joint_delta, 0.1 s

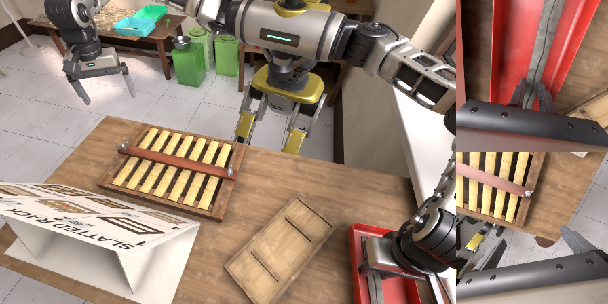R joints -46 128 48 87 -65 87 -20, 468 -344 173, 0 -1 -100, 70 -71 1, 110. L joints 88 57 -94 70 -89 85 -150, 513 412 18, 0 0 -100, 28 -96 0, 25. Torso joints 287. Base. Camera 754 202 553, -54 -32 -77, -49 87 -2

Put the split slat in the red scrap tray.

L500500500500500500500515 B500500500
